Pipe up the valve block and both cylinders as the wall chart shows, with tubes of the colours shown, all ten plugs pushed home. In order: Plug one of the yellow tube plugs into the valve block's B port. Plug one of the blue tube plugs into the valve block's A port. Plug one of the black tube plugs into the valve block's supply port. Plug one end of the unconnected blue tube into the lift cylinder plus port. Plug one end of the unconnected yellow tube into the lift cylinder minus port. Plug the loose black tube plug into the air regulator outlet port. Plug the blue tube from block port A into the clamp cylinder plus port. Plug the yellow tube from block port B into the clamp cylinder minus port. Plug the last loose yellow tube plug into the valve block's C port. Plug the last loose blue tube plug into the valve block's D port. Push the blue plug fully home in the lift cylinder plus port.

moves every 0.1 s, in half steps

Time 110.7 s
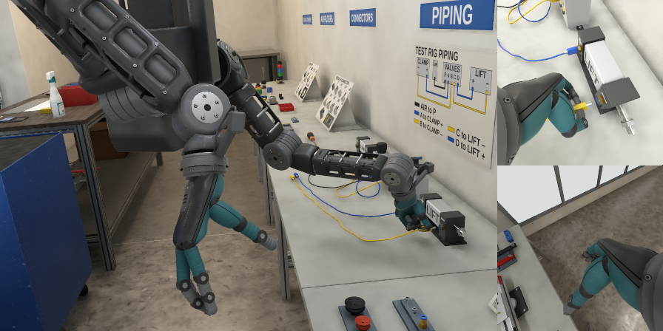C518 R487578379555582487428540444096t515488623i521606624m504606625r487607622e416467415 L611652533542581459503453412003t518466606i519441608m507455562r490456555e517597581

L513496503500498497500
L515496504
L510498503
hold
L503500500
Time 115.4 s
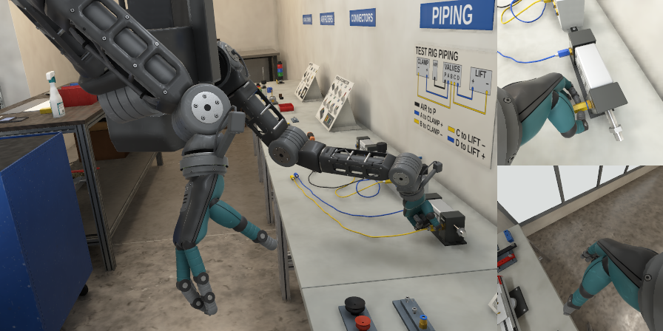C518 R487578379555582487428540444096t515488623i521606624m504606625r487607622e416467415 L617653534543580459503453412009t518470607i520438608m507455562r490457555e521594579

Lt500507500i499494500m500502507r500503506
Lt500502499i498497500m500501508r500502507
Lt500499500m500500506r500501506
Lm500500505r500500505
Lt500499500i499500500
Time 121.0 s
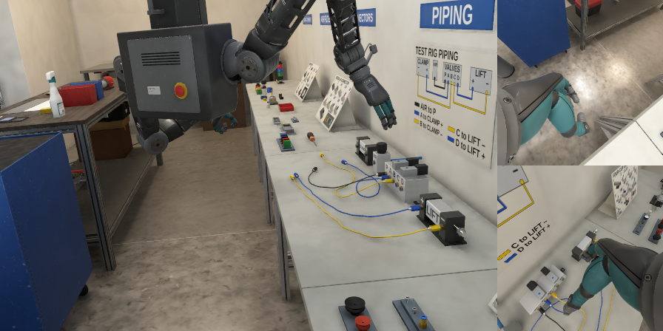C518 R598578606525583550537539416096t515488623i521606624m504606625r487607622e545467541 L466613736551580532586453482013t517473606i517433608m506456574r490459566e396602675

B524516575
B522514572
B521512569
B520509564
B519507560
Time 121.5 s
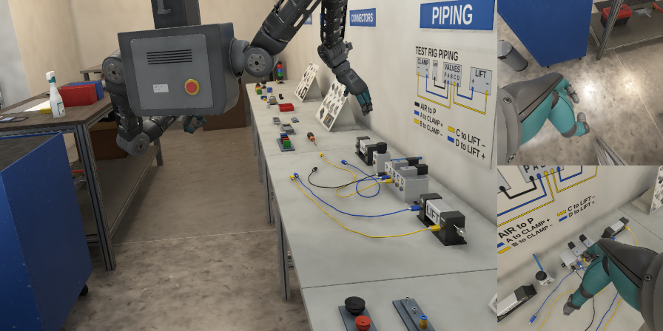C518 R592578654513583555556539427096t515488623i521606624m504606625r487607622e556467584 L433613749542580543588453503013t517473606i517433608m506456574r490459566e377602673

B517505555
B515504550
B513504545
B512503540
B510501535
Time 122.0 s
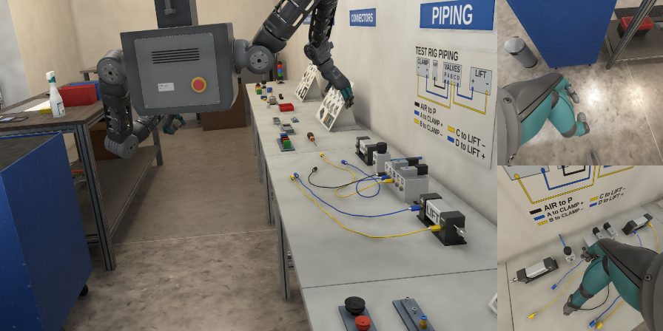C518 R582578689503583556568540439096t515488623i521606624m504606625r487607622e559467613 L408613753533580550586453519013t517473606i517433608m506456574r490459566e367602668

B508501529
B504501523
B501500516
B500500510
hold
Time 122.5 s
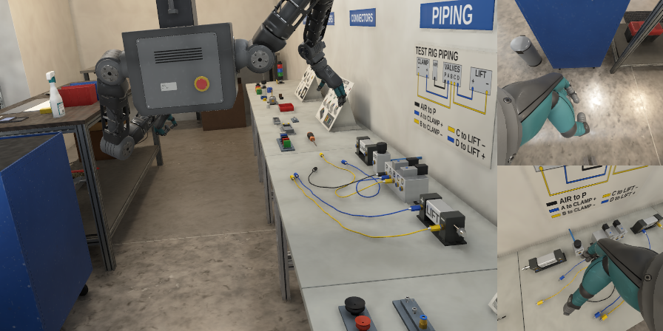C518 R576578702498583556573539444096t515488623i521606624m504606625r487607622e560467624 L398613752529580553584453526013t517473606i517433608m506456574r490459566e364602664

hold
hold
hold
hold
hold
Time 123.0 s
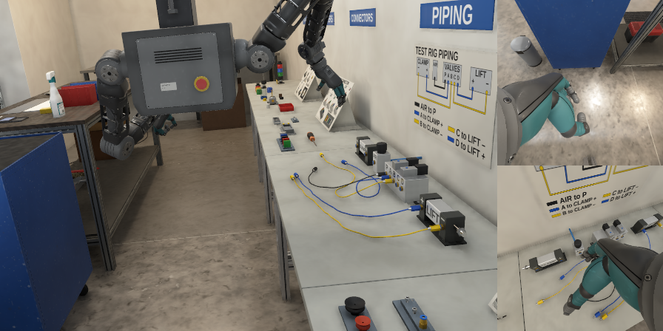C518 R576578702498582557573540444096t515488623i521606624m504606625r487607622e560467624 L398613752529580553584453526013t517473606i517433608m506456574r490459566e364602664

Ri499500500m500495500r500499500
Ri497500500m500471496r500482501
Ri495500500m501446477r501452490
Ri495500500m502447460r502437461
Rm502468455r502455449
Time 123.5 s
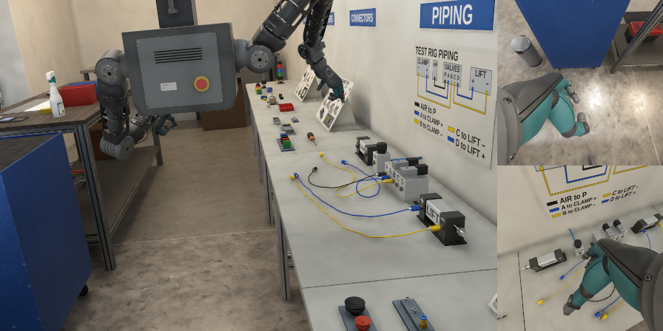C518 R576578702498582557573540444074t515488623i516605624m505549595r489547599e560467624 L398613752529580553584453526013t517473606i517433608m506456574r490459566e364602665

hold
Rm500499489r501498480
Rm500499496r500500492
Rr500500495
Rr500500498
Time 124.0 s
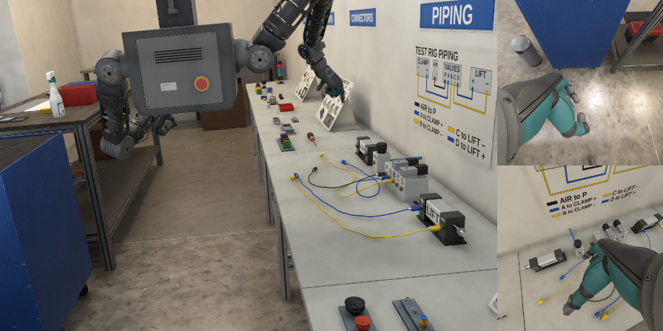C518 R576578702498582557573540444072t515488623i515605624m506543574r490540566e560467624 L398613752529580553584453526013t517473606i517433608m506456574r490459566e364602665

hold
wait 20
R497504500500500503500
R490510503501500506500
R480520507503500510500e509506512
R468530509503502515500e511508518
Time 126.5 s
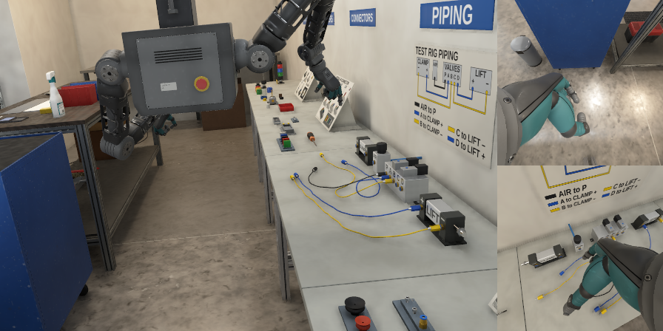C518 R574580702495582557571543445072t515488623i515605624m506543574r490540566e561468625 L398613752529580553584453526013t517473606i517433608m506456574r490459566e364602665

R457538510503502522500e517514521
R446544512504504528500e523520523
R436550511507506533500e528526526
R424558510507508538500e530532530
R414560507507512543500e533538533
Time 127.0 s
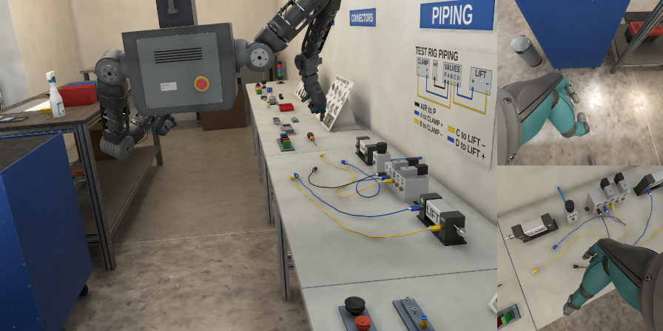C518 R555594706474574562551565444072t515488623i515605624m506543574r490540566e567474632 L398613752529580553584453526013t517473606i517433608m506456574r490459566e364602665

R404558507506516548500e536544532
R398554505506520552500e536550532
R395552503504524558500e537560531
R392546503504530561500e538568529
R392540503503538562500e538576526
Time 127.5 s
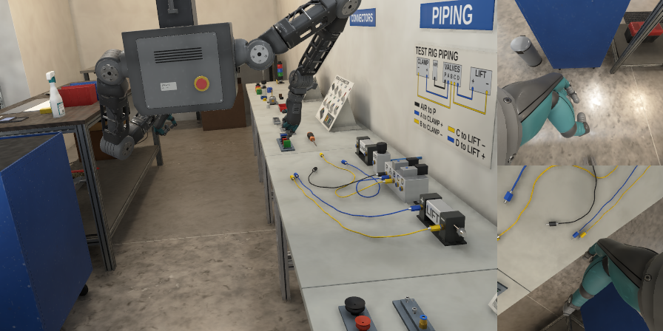C518 R527607708458552574498581442072t515488623i515605624m506543574r490540566e577489641 L398613752529580553584453526013t517473606i517433608m506456574r490459566e364602665

R396534501500546566500e535584519
R404528500496552568500e533590510
R416524501493558568500
R430520499490564566500
R447520497487570566500e522608474
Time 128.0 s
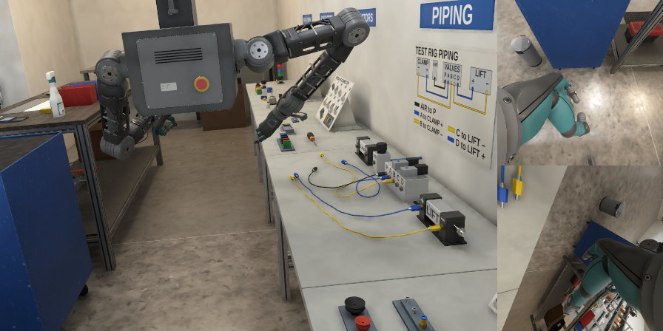C518 R507612709473536589432559456072t515488623i515605624m506543574r490540566e585512644 L398613752529580553584453526013t517473606i517433608m506456574r490459566e364602665

R466522492484578563500e516608462
R486524489482582559500e507602455
R502520494484582553500e500596447
R516506512490580553500e493588440
R525486537498576552500
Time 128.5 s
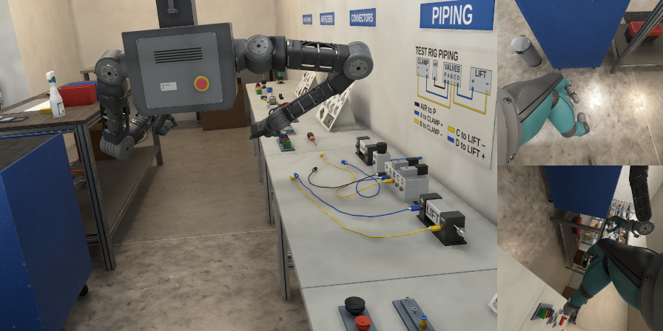C518 R507617709524547585403504525072t515488623i515605624m506543574r490540566e586539631 L398613752529580553584453526013t517473606i517433608m506456574r490459566e364602665

R532468557508572552500
R537452566514568554500
R546450562518566556500
R553452556519566557500
R559456545522566557500
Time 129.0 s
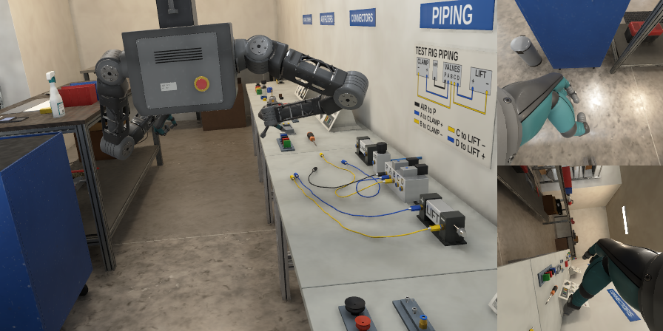C518 R520606724547556568448455573072t515488623i515605624m506543574r490540566e578561617 L398613752529580553584453526013t517473606i517433608m506456574r490459566e364602665

R563462533522564557500
R567470521522562557500
R570478511522562557500
R567486501522560554500
R563492493522560554500
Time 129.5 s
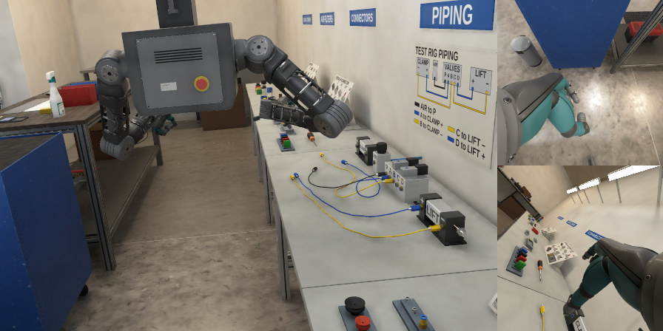C518 R538601727547571552523433570072t515488623i515605624m506543574r490540566e561581607 L398613752529580553584453526013t517473606i517433608m506456574r490459566e364602665

R561498483521560551500
R555506477521558549500
R549514472520554546500e425546493
R540520468519552545500e427538497
R534522465516552542500e427536500
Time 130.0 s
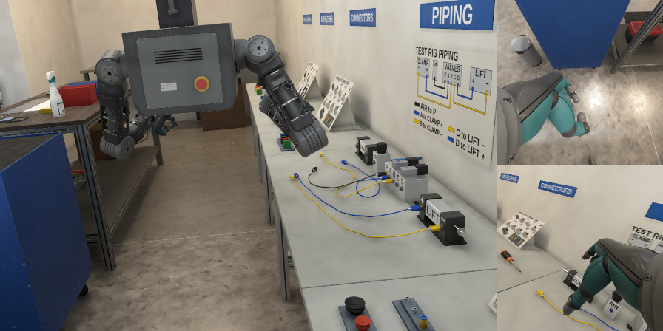C518 R551604719537582544579448531072t515488623i515605624m506543574r490540566e540595603 L398613752529580553584453526013t517473606i517433608m506456574r490459566e364602665

R526526462515550539500e428532503
R519530462513548535500e429528504
R515530461513546533500e432522506
R509528464510542530500
R504528465508538529500
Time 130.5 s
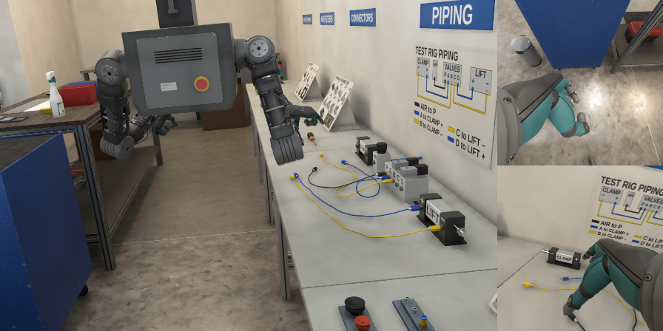C518 R554612709527587540596475488072t515488623i515605624m506543574r490540566e522602604 L398613752529580553584453526013t517473606i517433608m506456574r490459566e364602665

R500528467506534525500
R496524469506532522500
R495522474505528519500
R494520478503524515500e470504507
R493516480502520514500
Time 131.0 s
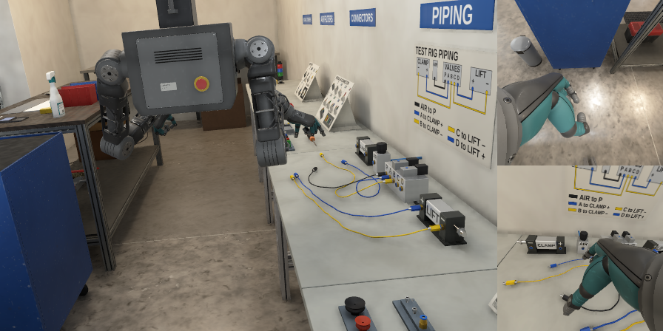C518 R553619701521590538593494462072t515488623i515605624m506543574r490540566e509604605 L398613752529580553584453526013t517473606i517433608m506456574r490459566e364602665

R495512484502516511500
R496510489501512508500
R498506493501508506500
R498502496
hold
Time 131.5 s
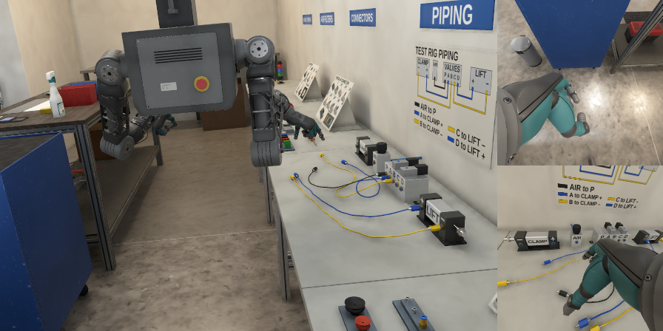C518 R552620699519591538589500455072t515488623i515605624m506543574r490540566e505604606 L398613752529580553584453526013t517473606i517433608m506456574r490459566e364602665

hold
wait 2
R500504500t500501501i500498501
R500520500t500512501i500483499e520496490
R500542500e539492482
R503564500t500514501i500487496e553488477
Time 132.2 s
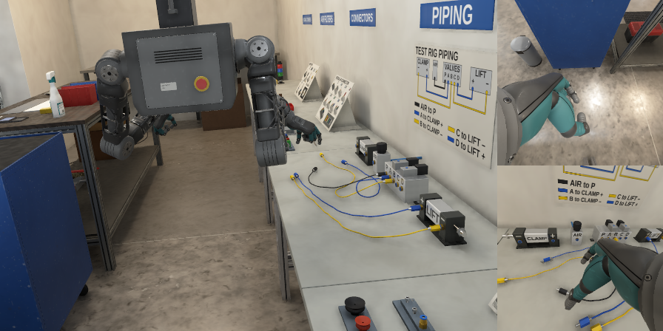C518 R552626699519591538589500455052t515499626i515589623m506543574r490540566e509604604 L398613752529580553584453526013t517473606i517433608m506456574r490459566e364602665

R501578498i501487483e560486478
R500586497t500504498i501488485e571484483
R500588497t500506493i501490488e559486492
R501578498t500510485i501491497e527494498
R500564500t501510484i501495500e504500501
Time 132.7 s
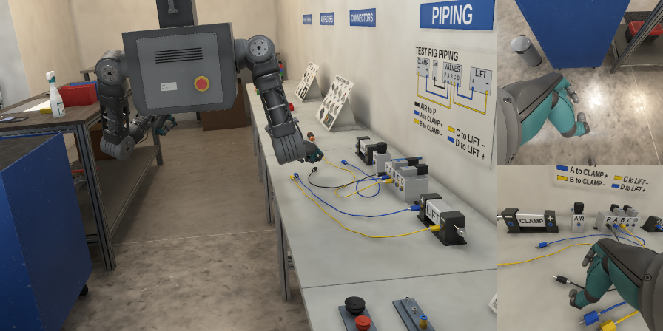C518 R552648699519591538589500455030t516512615i517572608m506543574r490540566e522600601 L398613752529580553584453526013t517473606i517433608m506456574r490459566e364602665

R498548499t501510488i501495500
R501532498t501510494i500496500
R501516498t501510498i500496500
R500504500t500502499i500498499
Rt500504498i501493497m500500498r500500498
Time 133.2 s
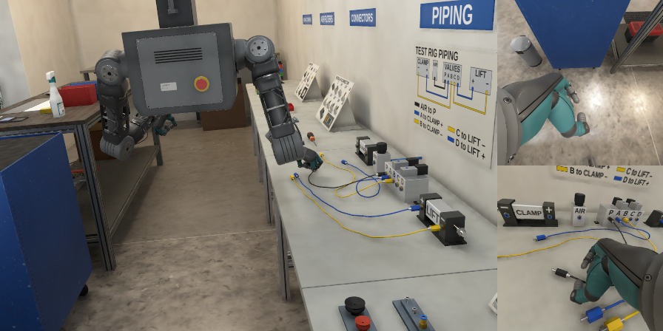C518 R552654698519591538589500455016t517524606i517567607m506543574r490540566e522601601 L398613752529580553584453526013t517473606i517433608m506456574r490459566e364602665

Rt500502500i500499500m500501500r501500500
Ri500501501r501500500
R502500504t500502500i500499500m500500501r500500501
R511504518500502500500t501501500i500501500m500500501
R520510533
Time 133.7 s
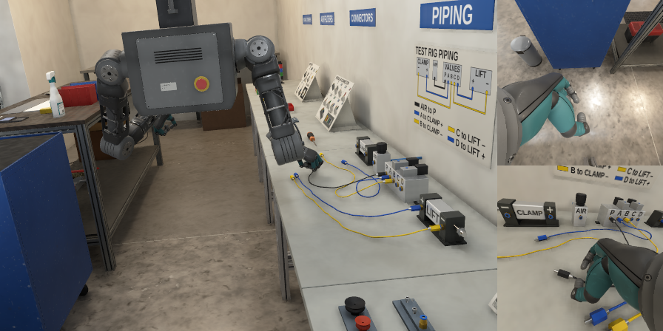C518 R554655701519591537589500454012t517527606i518565607m506543574r490540566e522602603 L398613752529580553584453526013t517473606i517433608m506456574r490459566e364602665

R523520543500504500500t500500501
R521528539i500501501
R513530525
R507526510e506502515
R500516503
